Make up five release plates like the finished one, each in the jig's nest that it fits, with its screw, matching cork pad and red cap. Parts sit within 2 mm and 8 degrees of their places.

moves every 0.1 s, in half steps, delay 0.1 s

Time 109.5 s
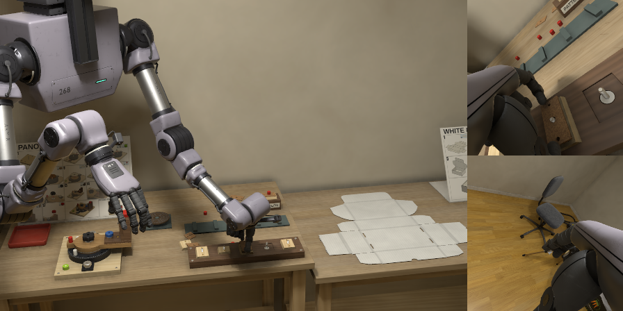C522 R435659547500600500575500434096t515488623i526605624m505606625r484606622l460602603e357664576 L500751661487599499526503404033t516486610i524420612m505456564r488458557l472460552e452663670

L500504500
hold
hold
Lt501496500i500505499
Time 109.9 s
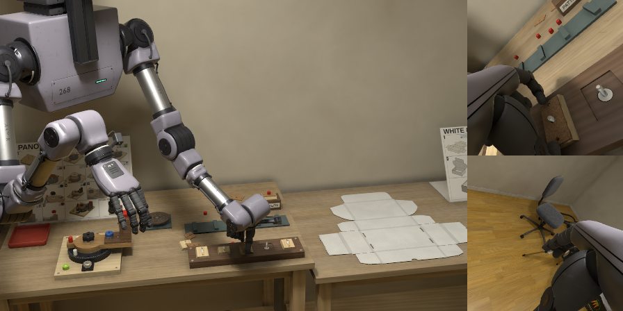C522 R435659547500600500575500434096t515488623i526605624m505606625r484606622l460602603e357664576 L501751661487599499526503404034t516487611i524419612m505456564r488458557l472460552e452663670

Lt500499500i500502500
Lt500500501i500500501
Lt500501501i500499501
Lt500502502i500498502
Lt500502502i500498503
Lt500505505i500496505
Lt500504505i500495507
Li500494507
Lt500501502i500494505
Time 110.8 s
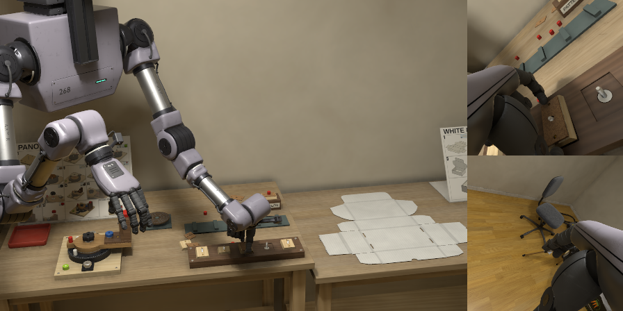C522 R435659547500600500575500434096t515488623i526605624m505606625r484606622l460602603e357664576 L501751661487599500526503404042t516492617i524414620m505456564r488458557l472460552e452662669

L499502502i500499501m500500501
L500494500i500500499r500500501l500500501
L499484502i500501499
L499470502i500502499m500501503r500501503l500501503
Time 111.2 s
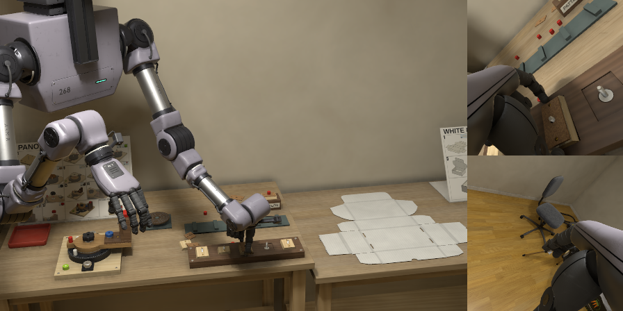C522 R435659547500600500575500434096t515488623i526605624m505606625r484606622l460602603e357664576 L500750661487599499526503404042t516492618i524414620m505456565r488458558l472460553e451663671

L501462503t500498497i500503498m500501509r500502508l501502507
L500474512500504500500t500494493i500506494
L500492526501506498500t500491491i500508490
L500500547501508498500t500495494i500509493
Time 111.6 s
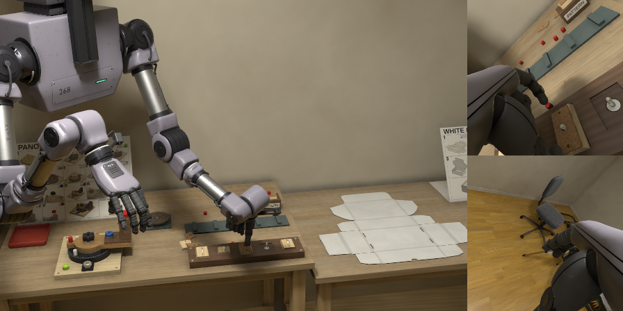C522 R435659547500600500575500434096t515488623i526605624m505606625r484606622l460602603e357664576 L501744664488599500524503403032t516486611i524421613m505457574r489460566l473463560e446667675

L498500564499510497500t500496497i500504496
L497500585500512496500t500496499i500503499
L495500596500512496500t500495499l500500499
L495498600499512497500t500494499i500504499m500500497r500500497l500500497
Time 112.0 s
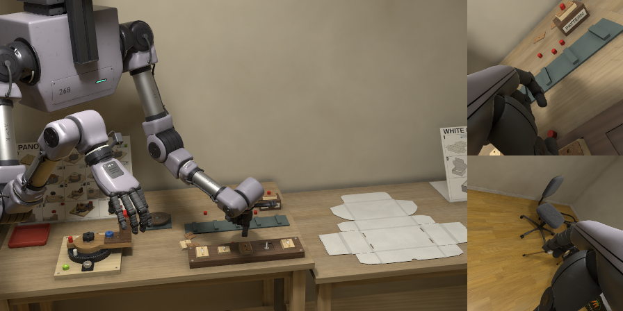C522 R435659547500600500575500434096t515488623i526605624m505606625r484606622l460602603e357664576 L500744681490600500516502401024t516480608i523426609m505457574r489460566l473462560e439672690

L494500602499510497500t499500500i500500501m500500501r500499500l500500499
L495502600501510498500t500499500i500502500m500500499r500500499
L496502603502512497500t500502501i500499501m500500502r500500502l500500502
L498500602500512496500
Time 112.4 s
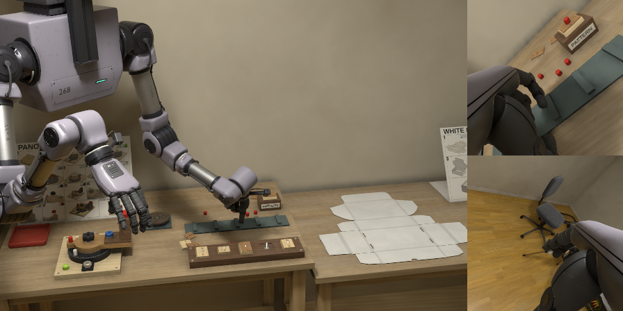C522 R435659547500600500575500434096t515488623i526605624m505606625r484606622l460602603e357664575 L499744703492600501508502400021t516479608i523428610m505457573r489460565l473463559e434673709

L496498603499510497500i500499500r500500501
L495496600499510497500
L493496604499512497500
L490500604499512497500
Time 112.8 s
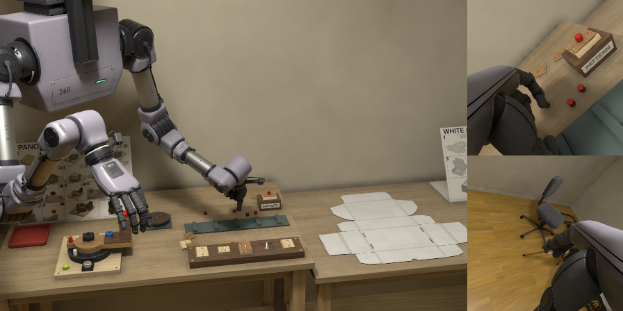C522 R435659547500600500575500434096t515488623i526605624m505606625r484606622l460602603e357664575 L498744724494600501500501400023t516480609i523427610m505457574r489460566l473462560e430669730

L491502602499510497500
L492504601499510497500
L495504600498512496500
L493516599498512496500
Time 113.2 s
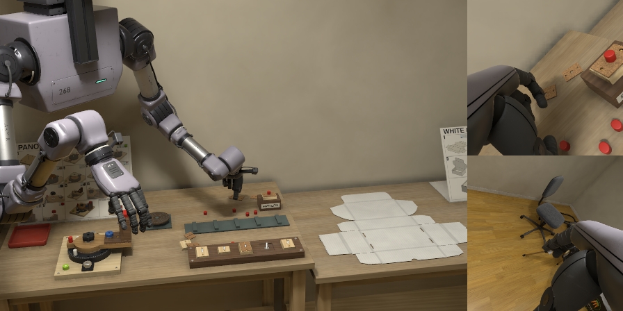C522 R435659547500600500575500434096t515488623i526605624m505606625r484606622l460602603e357664576 L497745746497600501491500400023t516480609i523427610m505457574r489460566l473462560e428659749

L494528595499510497500
L492532577499510497500
L495528562500510496500
L494524544500508496500
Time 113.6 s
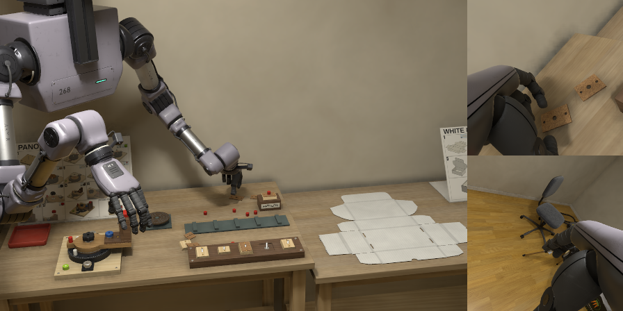C522 R435659547500600500575500434096t515488623i526605624m505606625r484606622l460602603e357664576 L495751763499600500484500401023t516480609i523427610m505457574r489460566l473462560e428654756

L498518527499506497500
L499510513
L500502504500502500500
hold
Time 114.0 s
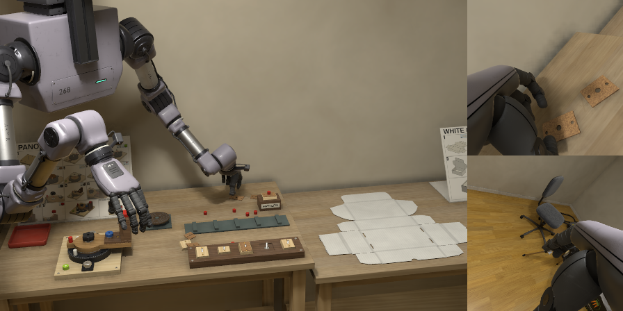C522 R435659547500600500575500434096t515488623i526605624m505606625r484606622l460602603e357664576 L495753767500600500481500402023t516480609i523427610m505457574r489460566l473462560e427654756

hold
L501514498500502500500
L502526497500504500500
L500528496
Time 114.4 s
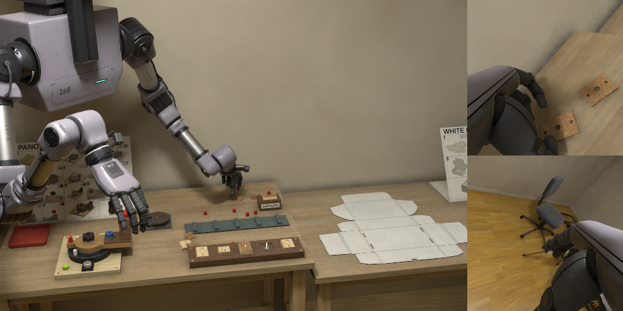C522 R435659547500600500575500434096t515488623i526605624m505606625r484606622l460602603e357664576 L495756767500600500479500402023t516480609i523427610m505457574r489460566l473462560e427656754

L501524498
L503516499
L501510498t500497500i500502500
L502504501t500494500i500505500
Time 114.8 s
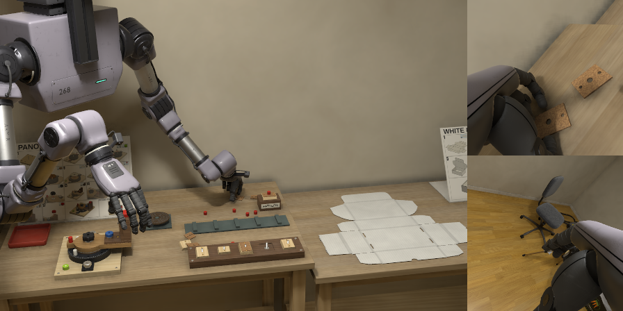C522 R435659547500600500575500434096t515488623i526605624m505606625r484606622l460602603e357664576 L495760766500600500479500402022t516479609i523428610m505457574r489460566l473462560e428658751

L500504500
Li500505500
Lt500499500i500505500
L499500502t500504500i500501500
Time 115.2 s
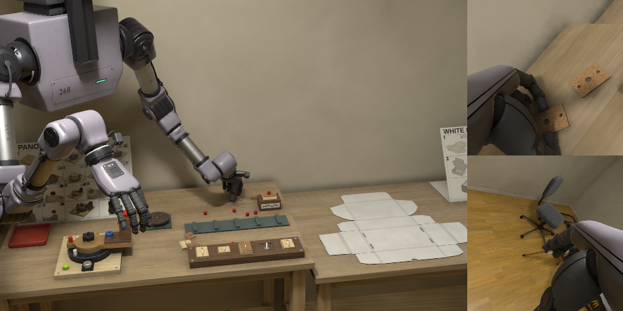C522 R435659547500600500575500434096t515488623i526605624m505606625r484606622l460602603e357664576 L496760766500600500479500402015t516475609i523433610m505457574r489460566l473462560e428659750

Lt500501499i500502499m500500499r500500499l500500499
Lt500498498i500502498m500500497r500500497l500500497
Lt500496499i499504499
Lm500500497r500500497l500500497
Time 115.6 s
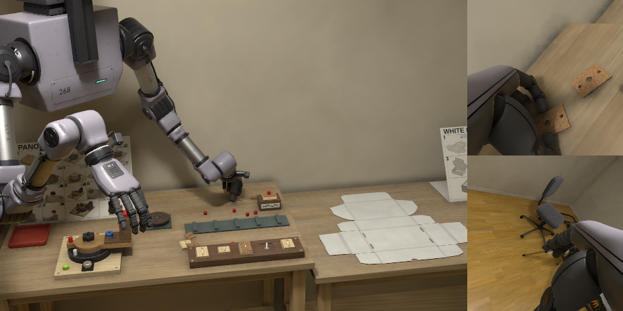C522 R435659547500600500575500434096t515488623i526605624m505606625r484606622l460602603e357664576 L495760767500600500479500402015t515475608i523434609m505457572r489460564l473462557e428659750

Li500505499m500500497r500500497l500500498
Lt501496499m500500497r500500497l500500498
Lm500500497r500500497l500500498
L500494500
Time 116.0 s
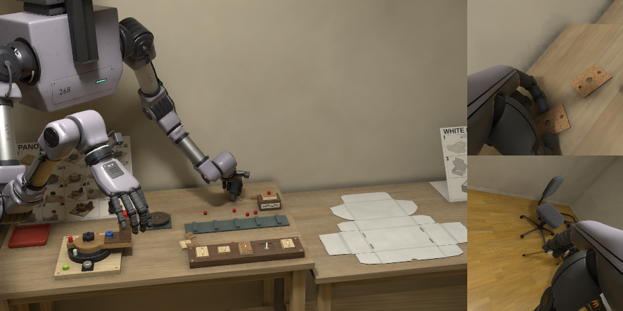C522 R435659547500600500575500434096t515488623i526605624m505606625r484606622l460602603e357664576 L496760767500600500479500402015t515475609i523435609m505457568r489460560l473462555e428658750

L501486498500504500500m500500497r500499498l500499498
L502470492500518500500
L502458482500536500500
L502448471500550500500m500499499r500499499l500499499
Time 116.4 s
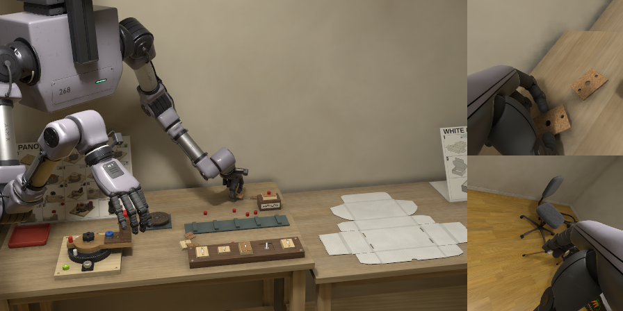C522 R435659547500600500575500434096t515488623i526605624m505606625r484606622l460602603e357664576 L496754765500600500466500406015t516475609i523435610m505457565r488459558l473462553e425654756

L503444457500558500500
L506458445498562499500
L505480438498564499500
L504494432498564499500
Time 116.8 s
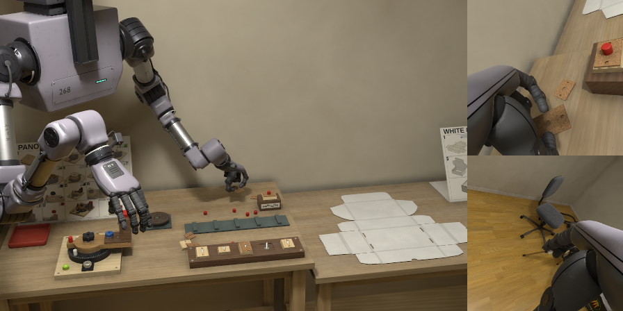C522 R435659547500600500575500434096t515488623i526605624m505606625r484606622l460602603e357664576 L497745754500600500429500430015t516475609i523435610m505456565r488458557l472461552e420647764

L502500436500562500500
L500502434500562500500
L500504434497562501500
L500504432497564501500
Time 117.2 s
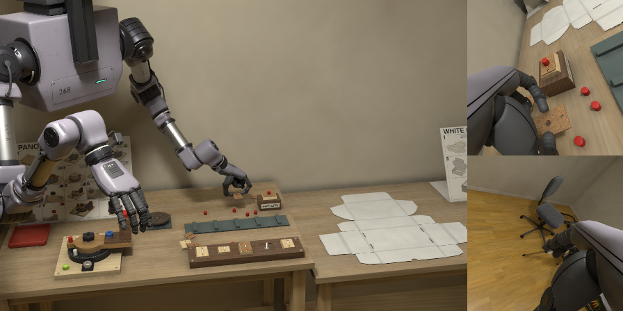C522 R435659547500600500575500434096t515488623i526605624m505606625r484606622l460602603e357664576 L497745740500600501405500469015t516475609i523435610m505456565r488458557l472461552e417648763

L500502434498562499500
L499502433498562499500
L498502435497562501500
L496502434497562501500
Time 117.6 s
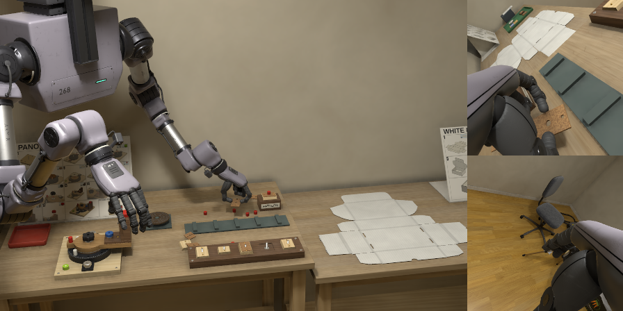C522 R435659547500600500575500434096t515488623i526605624m505606625r484606622l460602603e357664576 L496746726500600500401500514015t516475609i523435610m505456565r488458557l472461552e416649762

L494500433500564500500
L492500436500564500500
L491498438500562500500
L488498439500562500500
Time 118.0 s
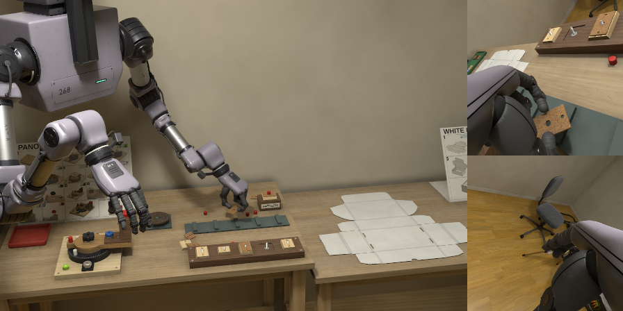C522 R435659547500600500575500434096t515488623i526605624m505606625r484606622l460602603e357664576 L495746713501600500418500557015t516475609i523435610m505456565r488458557l472461552e418651760

L484498438499564502500
L481498439499564502500
L478498440499564502500
L477500441501564503500
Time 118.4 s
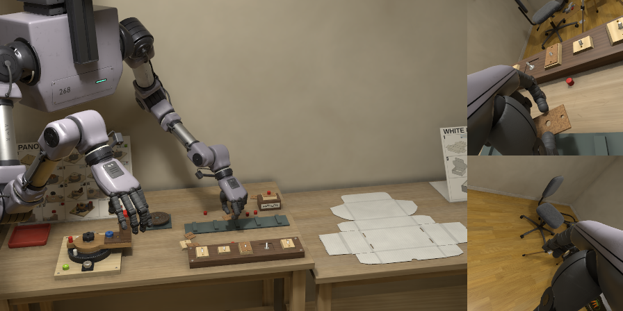C522 R435659547500600500575500434096t515488623i526605624m505606625r484606622l460602603e357664576 L491746700501600500452501587015t516475609i523435610m505456565r488458557l472461552e423653758

L477500441501564503500
L476500440501564503500
L474500442501564503500
L473500444499562502500
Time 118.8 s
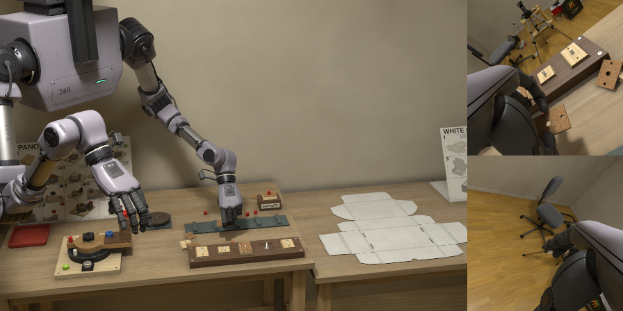C522 R435659547500600500575500434096t515488623i526605624m505606625r484606622l460602603e357664576 L486746687501600500496500600015t516475609i523435610m505456565r488458557l472461552e428658751

L472500443499564502500
L467500442501562503500
L466500441502564501500
L465502443502562501500
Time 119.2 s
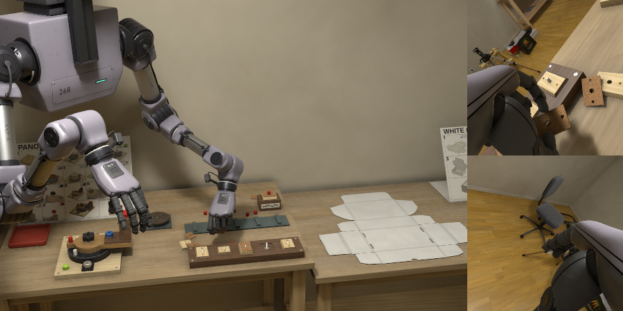C522 R435659547500600500575500434096t515488623i526605624m505606625r484606622l460602603e357664576 L479745674501600499542501591015t516475609i523435610m505456565r488458557l472461552e430666736

L465502446503562502500
L465500446503564502500
L468500450502562501500
L472500454502562501500
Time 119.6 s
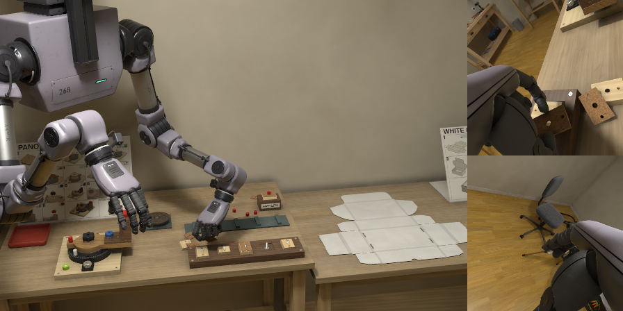C522 R435659547500600500575500434096t515488623i526605624m505606625r484606622l460602603e357664576 L472745663501600498577500563015t516475609i523435610m505456565r488458557l472461552e429673716

L477500465503558502500
L484506476504550500500
L488512485504540500500
L494510494503520502500
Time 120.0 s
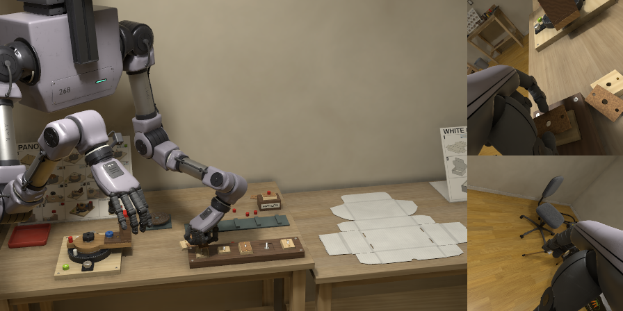C522 R435659547500600500575500434096t515488623i526605624m505606625r484606622l460602603e357664576 L468747657500600499595500531015t516475609i523435610m505456565r488458557l472461552e428674701

L498502499502506501500
L501500503
hold
hold
